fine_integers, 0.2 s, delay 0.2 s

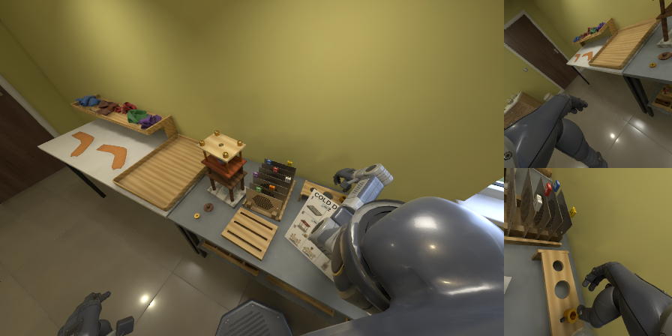R 375 -655 204, -3 -17 -98, 98 -18 0, 34, tips 15 22 124, 24 71 125, 6 71 126, -10 40 66, -21 39 60. L 297 294 255, 13 4 -99, -95 -28 -13, 96, tips 15 12 123, 21 -106 124, 4 -106 125, -13 -107 122, -28 -104 102. Base. Head -26 46. Camera 105 -37 860, 63 -30 -72, -44 -90 0
37510,-65500,20416,23221,19359,-2095,3407,1471,2226,12402,2426,7120,12550,605,7146,12556,-994,4009,6609,-2143,3873,5959,29657,29397,25532,-24331,18155,-1206,9600,1506,1206,12306,2110,-10568,12423,400,-10622,12529,-1253,-10686,12156,-2814,-10438,10221,0,0,0,-4501,7984

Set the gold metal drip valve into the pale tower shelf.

35058,-69961,15756,23360,18963,-2331,3421,1460,2237,12402,2424,7190,12547,604,7140,12559,-997,4013,6625,-2121,3874,5960,29648,29391,25532,-24341,18158,-1201,9600,1502,1199,12308,2111,-10567,12423,400,-10621,12530,-1256,-10690,12155,-2816,-10437,10222,-3,4,0,-4492,7983
